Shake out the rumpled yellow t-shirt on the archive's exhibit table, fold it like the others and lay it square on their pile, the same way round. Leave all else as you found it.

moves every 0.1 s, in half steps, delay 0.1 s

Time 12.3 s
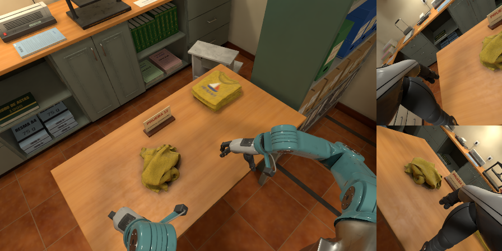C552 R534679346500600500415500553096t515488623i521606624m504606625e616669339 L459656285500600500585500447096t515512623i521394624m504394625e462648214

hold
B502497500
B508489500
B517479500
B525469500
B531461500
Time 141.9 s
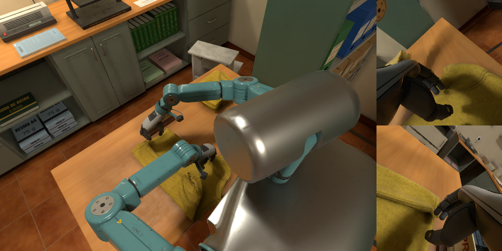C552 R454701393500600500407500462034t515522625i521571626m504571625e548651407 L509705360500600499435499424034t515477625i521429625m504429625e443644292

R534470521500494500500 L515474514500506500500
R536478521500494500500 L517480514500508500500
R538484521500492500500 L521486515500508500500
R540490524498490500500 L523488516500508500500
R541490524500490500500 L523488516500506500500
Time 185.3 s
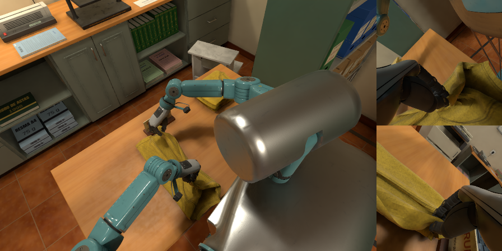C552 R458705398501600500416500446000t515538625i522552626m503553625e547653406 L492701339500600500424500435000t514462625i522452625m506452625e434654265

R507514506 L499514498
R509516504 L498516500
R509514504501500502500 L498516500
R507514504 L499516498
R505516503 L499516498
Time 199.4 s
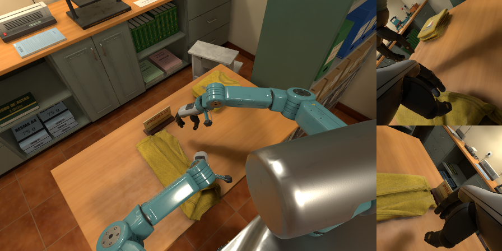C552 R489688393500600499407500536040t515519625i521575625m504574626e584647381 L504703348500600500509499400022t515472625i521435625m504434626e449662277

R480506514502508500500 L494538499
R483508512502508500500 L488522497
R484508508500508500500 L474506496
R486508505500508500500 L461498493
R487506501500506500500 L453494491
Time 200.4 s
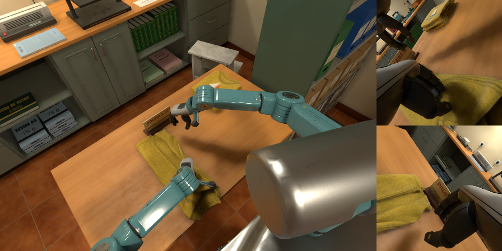C552 R481691396500600499412501547040t515519625i521575625m504574626e575648378 L488708344501600500510500401022t515472625i521435625m504434626e440660265

R487504501502504500500 L462498495
R487502501 L465496500500498500500
R490502500500504500500 L464494504500494500500
R490504500500504500500 L463490508500492500500
R490504500500506500500 L463488510500492502500
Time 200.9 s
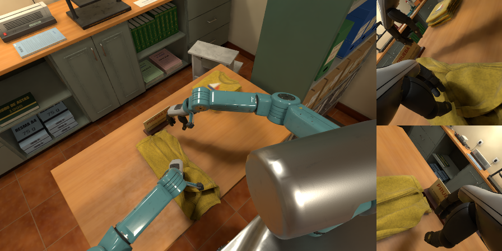C552 R478692397500600500413500550040t515519625i521575625m504574626e572648377 L479707344501600500513500401022t515472625i521435625m504434626e437657260

R490504500 L464486512500492500500
R492506498500504500500 L465484516500492500500
R491506496500504500500 L466482521502492500500
R493506496500504500500 L472482522500494500500
R494506499500504500500 L477484519500494500500
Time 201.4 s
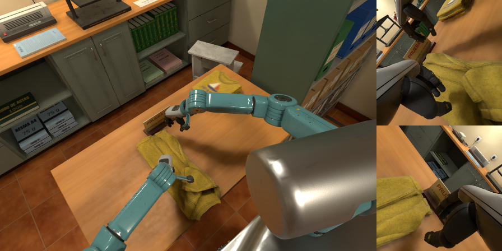C552 R476693396500600500415500553040t515519625i521575625m504574626e569649376 L469703348500600500520500402022t515472625i521435625m504434626e436654261

L484488515
R498502500 L490492508
L495496505
L498498501
hold
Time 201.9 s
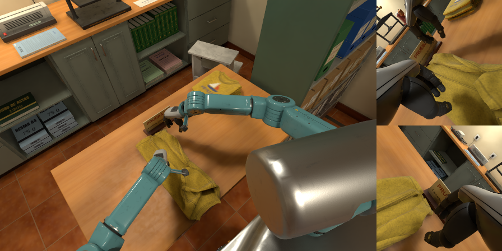C552 R475694396501600500416501554040t515519625i521575625m504574626e568649376 L466701351500600500522500402022t515472625i521435625m504434626e436653262

hold
hold
R498500500 L497500503500498500500t500505500i500495500m500495500
R496502501500502502500 L494498507t500508500i500492500m500492500
R494500501 L489498512500496500500t500508500e498490508
R494500501 L484498515500496498500
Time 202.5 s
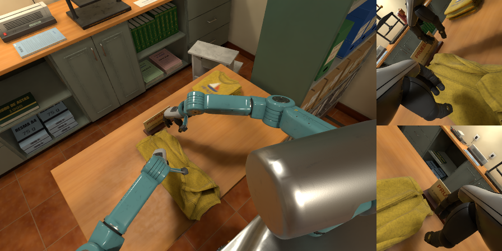C552 R474694396500600500417500555040t515519625i521575625m504574626e568649375 L465700352500600500523500403035t515478625i521428625m504428626e436652263

R492500500498502500500 L480500522500496498500i500498500
R491502502498502501500 L475500529500496498500
R491504502498502501500 L470500532500494498500
R489506502498502501500 L468500531500492498500
R488506499498504501500 L467498535502492499500
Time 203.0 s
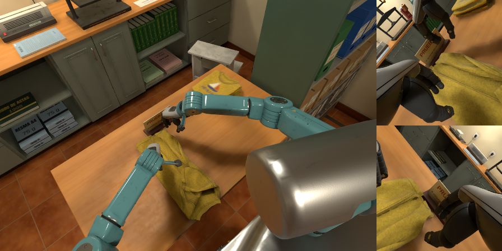C552 R472695396499600498417500556040t515519625i521575625m504574626e565649374 L458700359502600500528499404039t515480625i521426625m504426626e437651267

R486506499 L466498539502492499500
R487508501500502502500 L466498539500492498500
R487508503500502502500 L467500535500492498500
R487510503498504501500 L465502533502492499500
R487508501498504501500 L467502535502494499500
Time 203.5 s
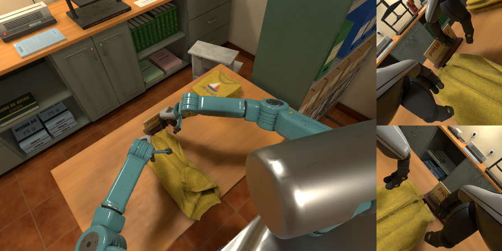C552 R469697397498600496419500559040t515519625i521575625m504574626e562650372 L450700369504600501535499406039t515480625i521426625m504426626e440650273

R487510501 L465504541500494498500
R487512503500502502500 L467506545500494498500
R484516506500504502500 L467510544
R485518505500504502500 L470512540502496500500
R487522503500504502500 L474516533502494500500
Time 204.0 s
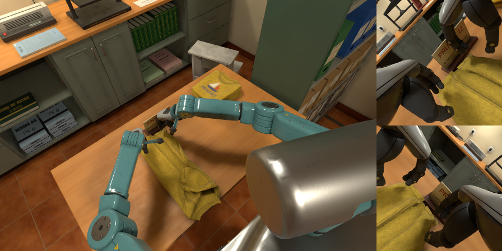C552 R465700397496600495421500561040t515519625i521575625m504574626e558650370 L441702380506600502539499408039t515480625i521426625m504426626e447649283

R489524502 L479520526502494499500
R492528500 L486524517
R494530499500500500500 L492528508
R498530500 L497528503
R500526502 L500526502
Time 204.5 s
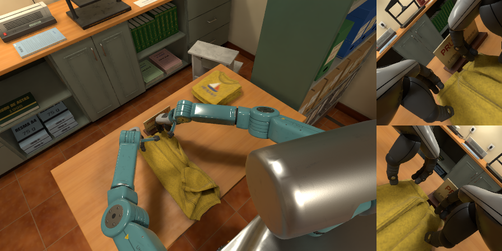C552 R463707397496600495421500562040t515519625i521575625m504574626e555653367 L438709384507600503541499409039t515480625i521426625m504426626e453650288

R500522500 L501522502
R500516500 L500518500
R500510500 L500510500
L500504500
hold
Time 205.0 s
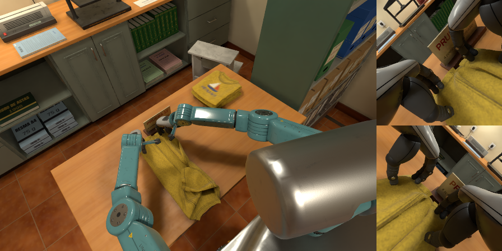C552 R463711398496600495421500562040t515519625i521575625m504574625e554654365 L438712384507600503541500409039t515480625i521426625m504426626e455651289

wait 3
L500502500
R500504500 L500504500
R500506500 L500506500
R499508498 L500508500
R499508498 L500508500
